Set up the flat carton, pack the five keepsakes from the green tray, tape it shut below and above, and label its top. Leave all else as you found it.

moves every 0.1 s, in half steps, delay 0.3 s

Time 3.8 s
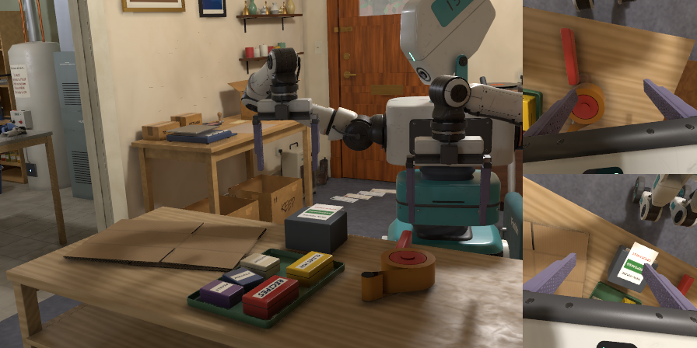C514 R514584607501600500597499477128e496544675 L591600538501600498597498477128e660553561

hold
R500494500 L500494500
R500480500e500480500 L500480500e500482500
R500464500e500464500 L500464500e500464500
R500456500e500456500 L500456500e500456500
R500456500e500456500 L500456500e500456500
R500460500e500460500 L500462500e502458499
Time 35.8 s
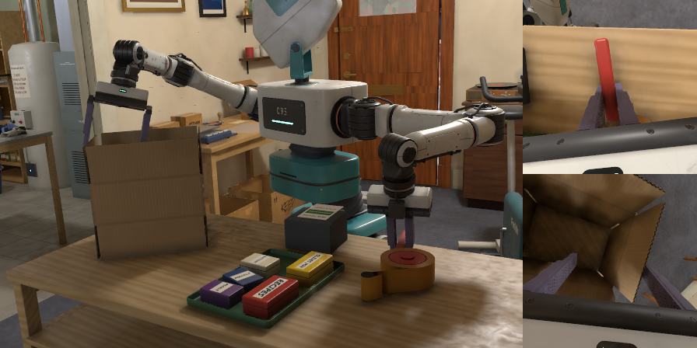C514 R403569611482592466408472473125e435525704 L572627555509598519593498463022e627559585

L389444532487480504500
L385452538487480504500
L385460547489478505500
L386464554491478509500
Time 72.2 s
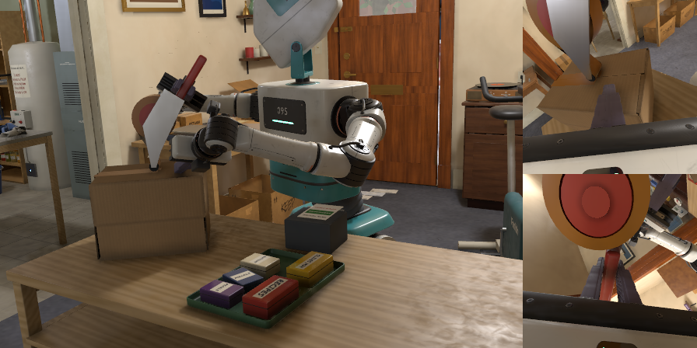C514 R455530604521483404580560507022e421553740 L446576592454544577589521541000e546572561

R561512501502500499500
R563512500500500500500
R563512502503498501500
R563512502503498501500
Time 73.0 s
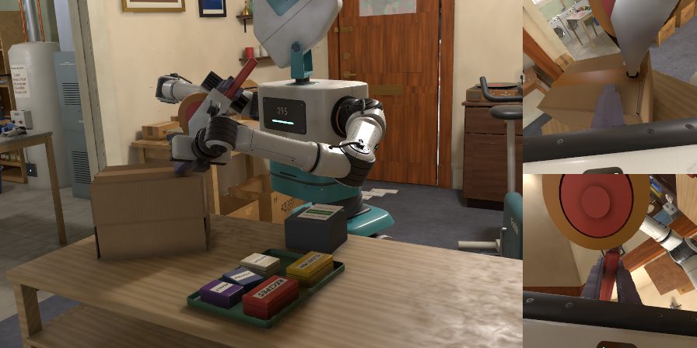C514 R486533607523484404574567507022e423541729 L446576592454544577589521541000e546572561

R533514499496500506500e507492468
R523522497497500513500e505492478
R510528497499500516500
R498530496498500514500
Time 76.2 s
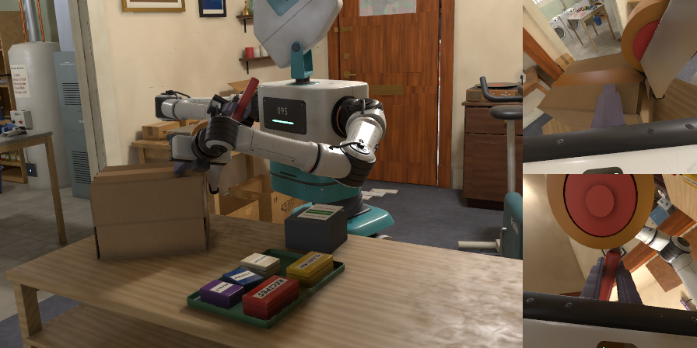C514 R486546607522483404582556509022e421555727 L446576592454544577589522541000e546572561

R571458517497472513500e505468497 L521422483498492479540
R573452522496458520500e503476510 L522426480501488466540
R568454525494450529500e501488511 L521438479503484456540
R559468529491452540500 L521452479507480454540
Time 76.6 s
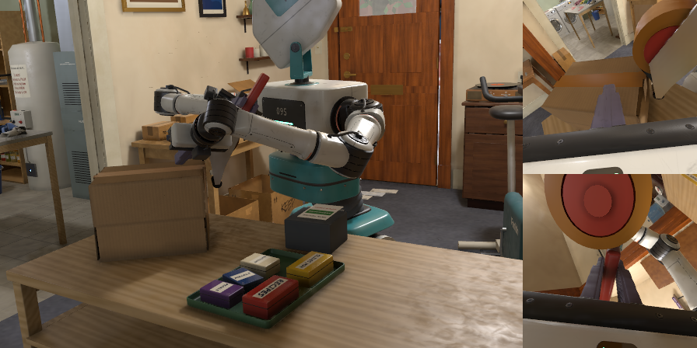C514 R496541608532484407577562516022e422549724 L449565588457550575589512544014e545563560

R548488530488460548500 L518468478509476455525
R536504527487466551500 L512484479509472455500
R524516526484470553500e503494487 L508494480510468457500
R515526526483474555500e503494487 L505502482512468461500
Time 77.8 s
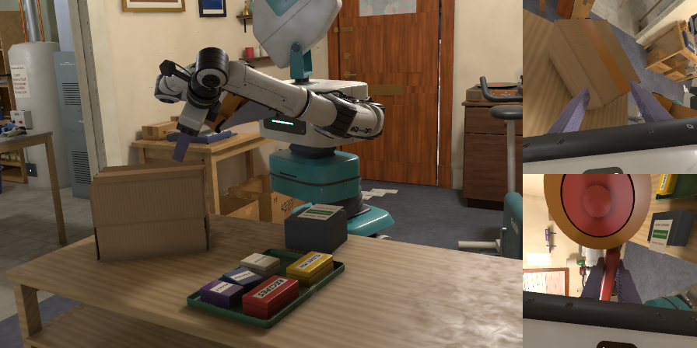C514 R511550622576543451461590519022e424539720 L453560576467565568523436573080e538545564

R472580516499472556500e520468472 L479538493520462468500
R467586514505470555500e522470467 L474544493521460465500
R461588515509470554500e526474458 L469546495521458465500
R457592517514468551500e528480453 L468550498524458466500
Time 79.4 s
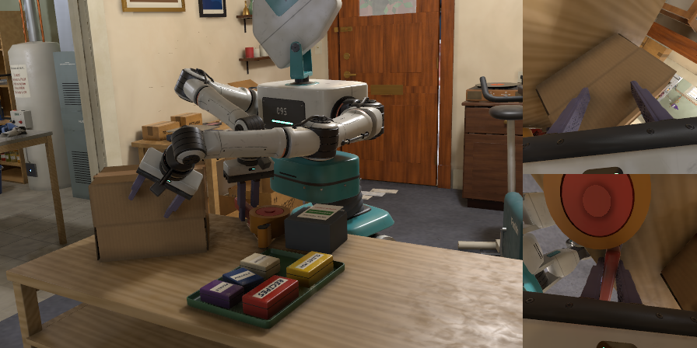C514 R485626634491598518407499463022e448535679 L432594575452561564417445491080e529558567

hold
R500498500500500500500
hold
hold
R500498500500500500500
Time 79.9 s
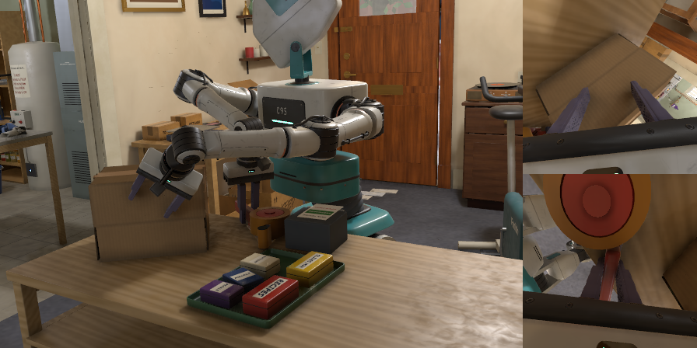C514 R485626635492598518407499463022e447535679 L432594575452561564417444491080e529558567

hold
hold
hold
hold
R500498500500500500526
R500500500
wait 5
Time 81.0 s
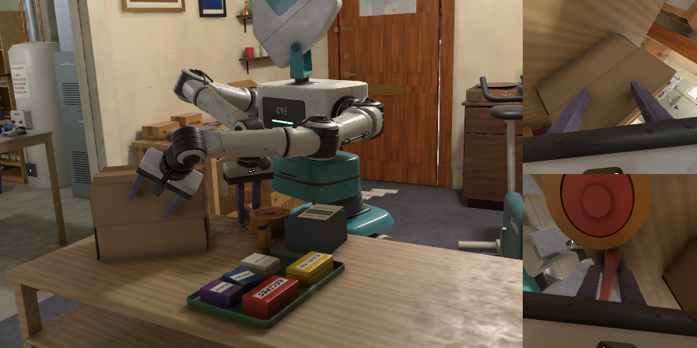C514 R485626635492598518407499462048e447535679 L432594575452561564417444491080e529558567

R501482497
R503452492501500497532
R497428495496510493500 L499496494499498503500
R488414503491524487500 L497494486499496507500
R480416519488536479500 L494490478498494510500
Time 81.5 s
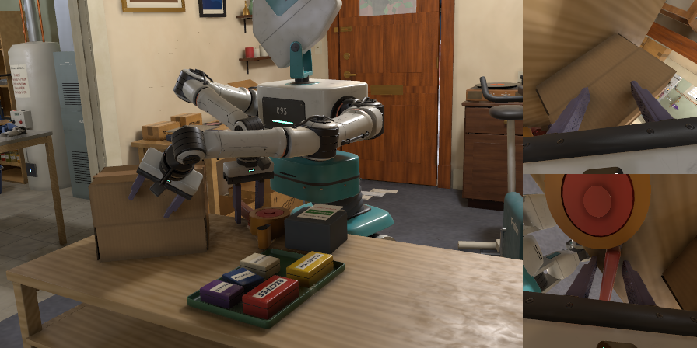C514 R485623634492598518407500462048e447533680 L432594575452561564417444491080e529558567

R472428529485548474500 L491488473498492510500
R469440533484554472500 L494486474498492510500
R471448532489554472500 L496486478498492510500
R472458529495556471500 L497486481498494510500
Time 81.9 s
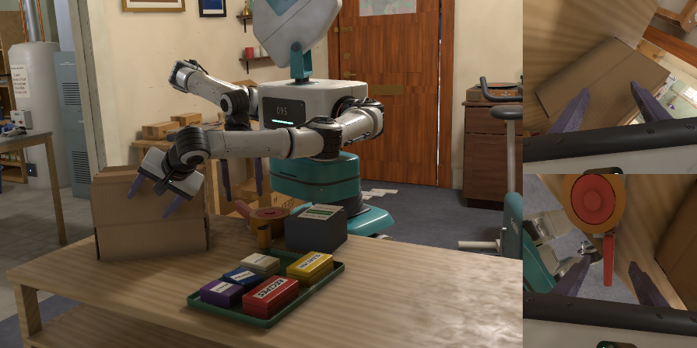C514 R481605636508599510402509483080e437527698 L431592571447558561421440489080e532559565

R472466525501556470500e474508588 L499486485497496508500
R471474523504556471500 L500486487498496505500
R469476519505556473500 L502486490500496504500
R469480518506554472500 L501488493
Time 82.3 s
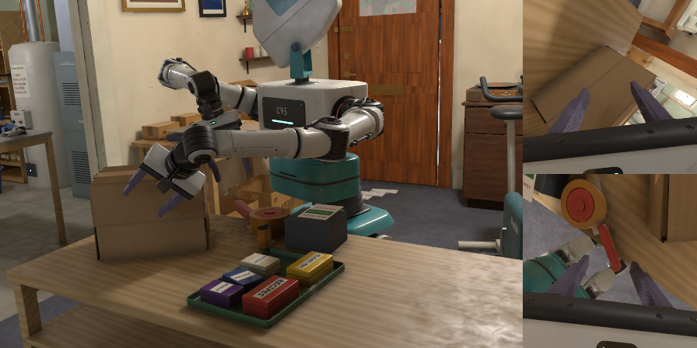C514 R474594643530595493408531524080e428529721 L430589566439555557426434486080e536559563

R469484515508554471500 L502490495499498503500
R470490511510554471500 L503490496
R469492509512554470500 L505492497500498500500
R468494507514554469500 L504494500
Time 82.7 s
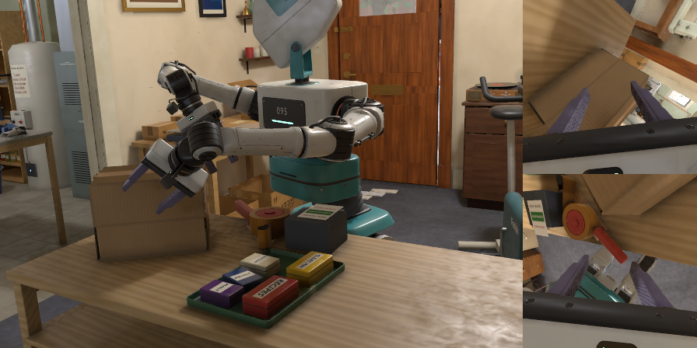C514 R467589648545587480435547560080e425533737 L430586564437554556428432484080e538558563

R466496503514552469500 L505496502
R467500501514552469500 L505496502
R465500497513552467500e507512541 L504498503501502497500
R464502495513552467500 L504500505
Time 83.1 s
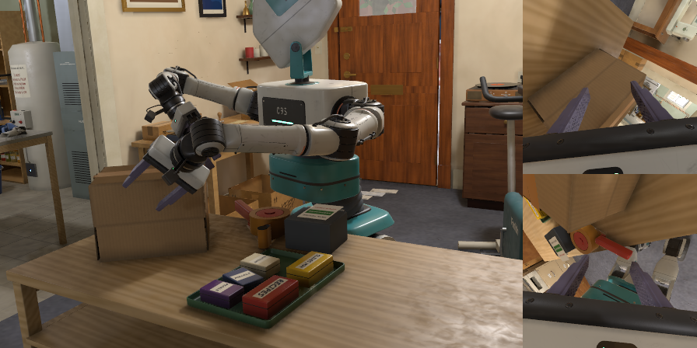C514 R460588650554578467479550584080e425538749 L431585564436554555429432484080e539558562

R462504492513550467500 L505502506501502497500
R462506490512548465500 L505504506500502496500
R460506486513550463500 L504506507502502495500
R458508483512548461500 L503508510502502495500
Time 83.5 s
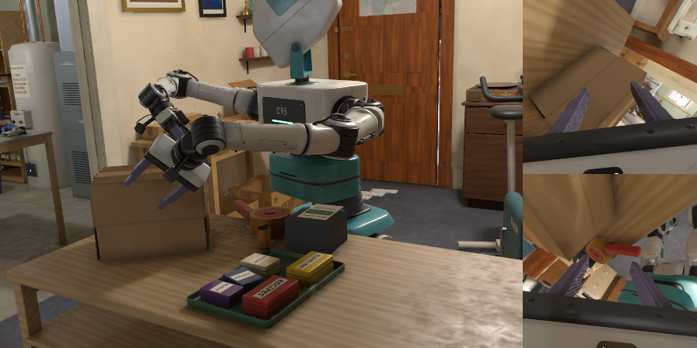C514 R453588650556569453521543588080e426540756 L432584565437554556428432484080e539558562

R461508479510546462500 L503510510502502495500
R460510477509546460500 L503512510502504495500
R458510474507546459500 L503514512502504495500
R455512471506546457500 L503518514501504493500
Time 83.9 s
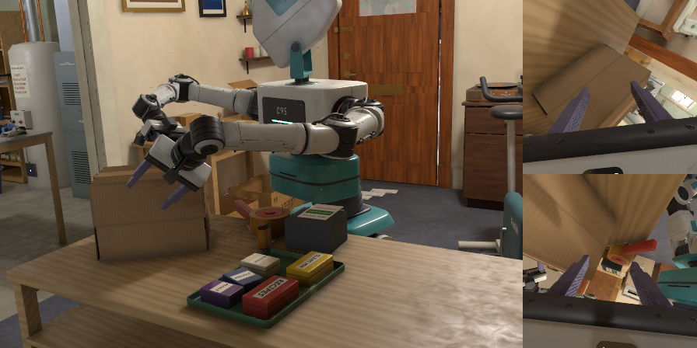C514 R444590647553556437566519572080e427545762 L433586567440556557425436484080e538557562

R456512468505544455500 L503520514501504493500
R455512467503544456500 L502520513501504493500
R455512467502542459500 L502520513501504493500
R463510474501534466500 L502518513502504495500
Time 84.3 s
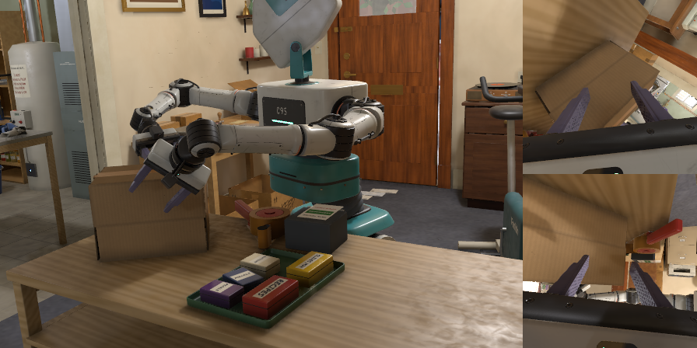C514 R434592641544544422589489544080e427550763 L434589569445558559422440486080e536558563

R473506482501526475500 L502512508502502495500
R486504489501516484500 L502506504
hold
R499500498
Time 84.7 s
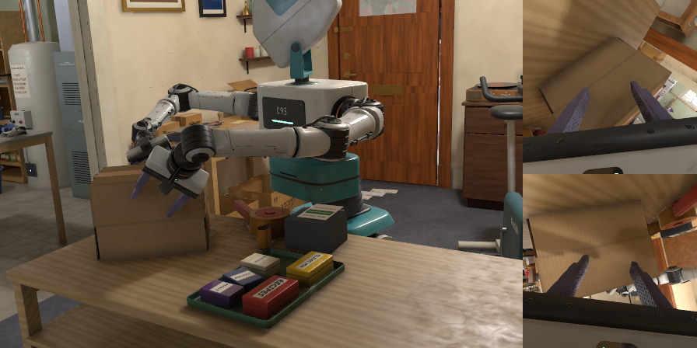C514 R427594635533534412591463520080e427553763 L434593572449560561419443488080e534559564

hold
hold
hold
R501498502
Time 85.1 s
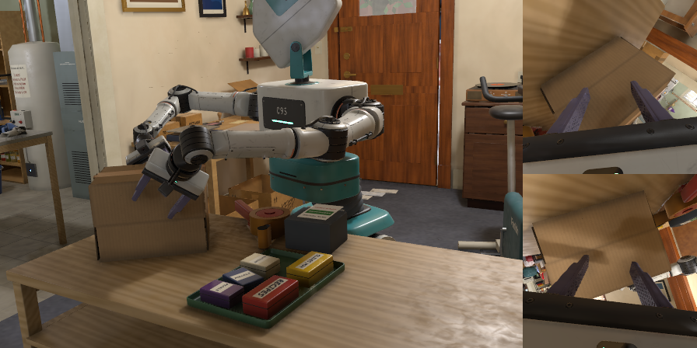C514 R425595633529532410589457513080e427553763 L434594572450561562418444488080e534559564

R503498501
hold
R501500502
hold
hold
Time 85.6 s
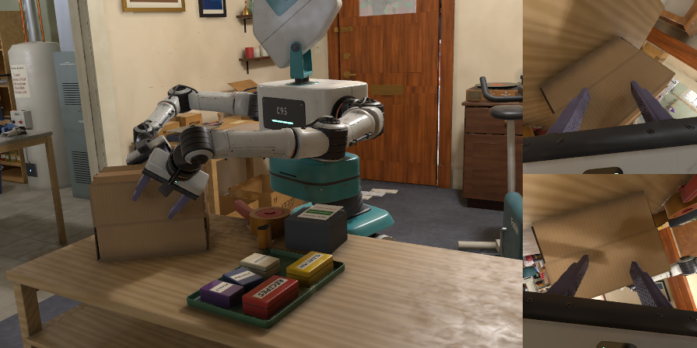C514 R425595633529533410589457513080e427553763 L434594572450561562418444488080e534559564

R500498482 L496500515
R503498465500498500500 L494500529
R504498462 L493500532500498500500
R502498468 L496500529
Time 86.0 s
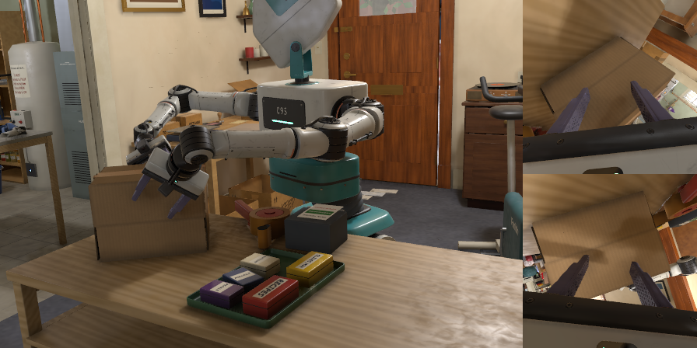C514 R425595632529532410589457513080e426553762 L434594574450561562418444488080e534559564

R502500481 L499498521
R502498486498498501500 L495498527505504502500
R491492491495494503500 L493492537516504505500
R479482499487488506500 L494484547527506514500
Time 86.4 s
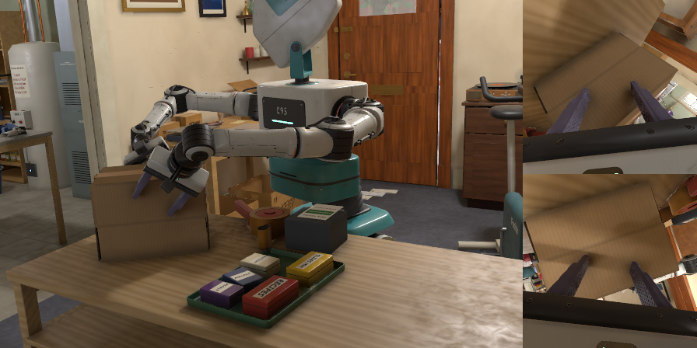C514 R425594627530533410589457514080e425553757 L434594576448561559418444486080e537559563

R470472503479482512500 L495474558535510525500
R468462502473480518500 L495468563536512536500
R475456499470480526500e493512477 L497462557524512544500
R485454496469482533500 L501460551511514550500
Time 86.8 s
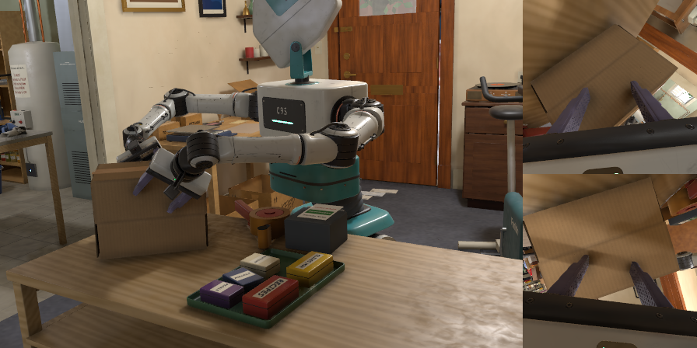C514 R420592629536528411589461524080e424556757 L433592580444549566422441479080e539562562

R496458493470486539500 L501462542499514552500
R504466489471490541500 L500468536489514550500
R510470488470492544500 L502472530484512548500
R514474487471494545500 L502478528479510548500
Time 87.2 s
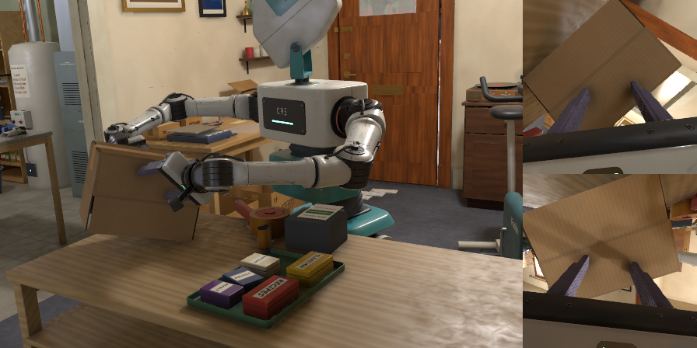C514 R412583632544516412590493544080e423560753 L434583587436516575449418473080e547576561

R514478484471496545500 L501482524476508547500
R514482484471496545500 L503486523476508547500
R516486483473496545500 L502490521476506545500
R516490483473496545500 L499496521473506545500
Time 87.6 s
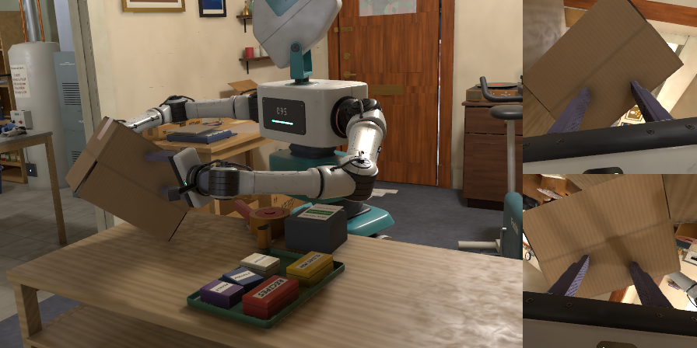C514 R412578631543512411583533545080e424563755 L435577588435503576482402489080e549582562

R516502483471496545500 L501508520471506545500
R515514481471494545500 L500520518473504545500
R515520481471494545500 L497526517473502545500
R515520481471494545500 L496526515471502545500
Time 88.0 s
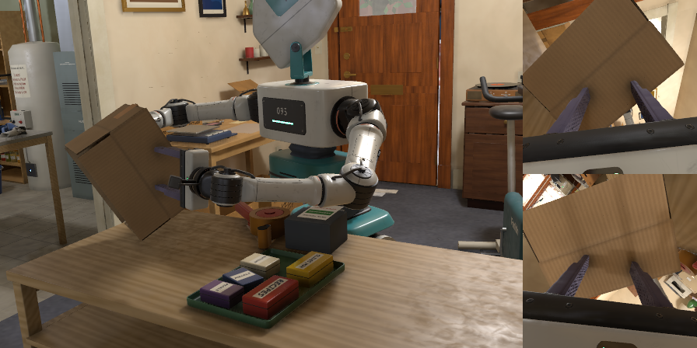C514 R412577631542509410564567536080e424567755 L436576588438495578517402508080e548587564

R515510481471494545500 L497516517470502544500e486512512
R514500480470492544500 L495506516469500542500
R513492480470490544500 L495498516468500540500
R512490479470488544500 L493494517467500541500
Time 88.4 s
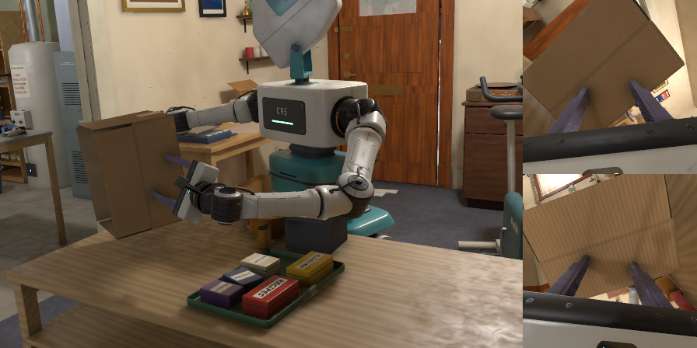C514 R412581629543505410539589524080e424572753 L437581587440491580546414524080e547592566

R512492479470488544500 L492496515466500539500
R513500480470488544500 L492502515466498539500
R513512480470488544500e497514457 L490514516463498538500
R512524479472486543500e499512452 L489528514462500536500
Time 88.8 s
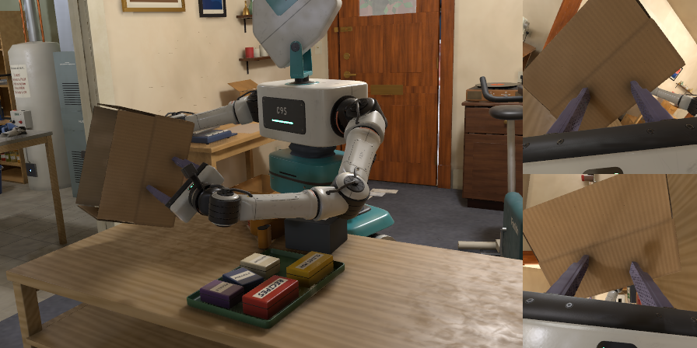C514 R411579628549501413502600502080e423576746 L438579587443492582571445544080e544592568

R514532480473486545500 L488534512461500535500
R513536480475486544500 L486538513461498535500
R514546484477486545500 L486544513458500532500
R518554487480486545500 L486554512456502528500
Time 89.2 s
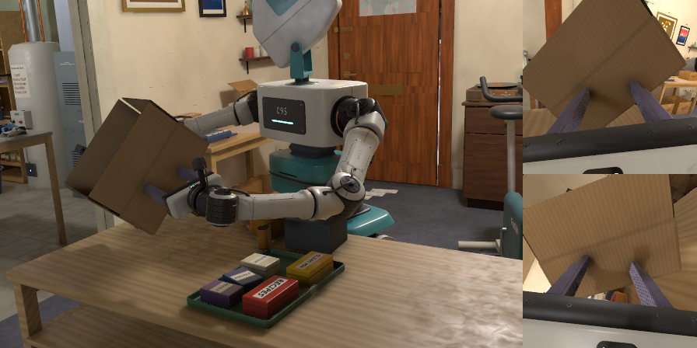C514 R410584626556501417469593481080e423579737 L437584587445500583582481554080e542592569

R522558487484488546500 L486556507454504525500
R525558488491492545500 L485556505451504522500
R530556492497496544500 L482552504448506517500
R535554494503502543500 L479548503449508514500
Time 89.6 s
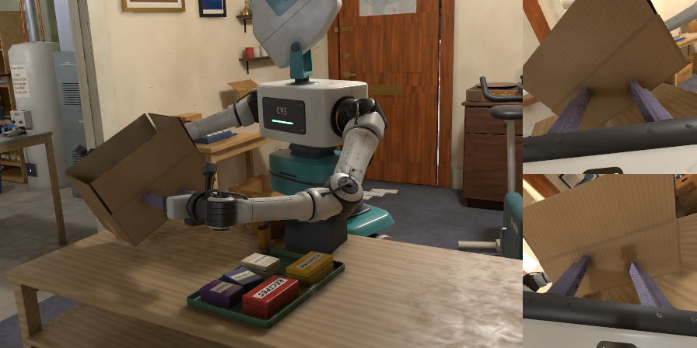C514 R410595626561508421443574464080e424582730 L437595585445514582583518553080e541592569

R540548496512508539500 L478542504450510511500
R546542498519514533500 L476536505450512507500
R550532498524518526500 L473526509451514504500
R550524498528520520500 L472520511454514502500
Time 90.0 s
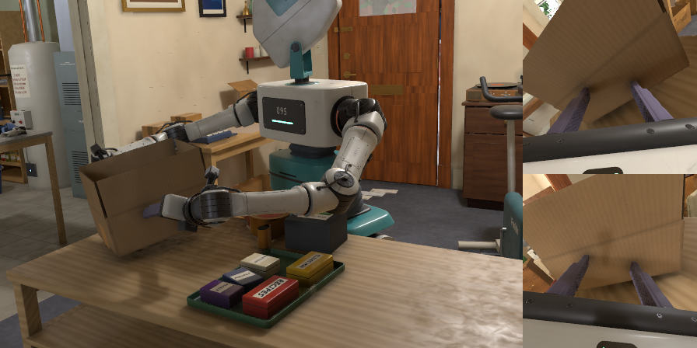C514 R414606627553528420422553467080e424581741 L435606582447540575582544536080e538588568

R543516492522518514500 L474512515465512502500
R533510490515514508500e495462509 L480508519477510503500
R521504488508508503500 L486504522489508501500
hold
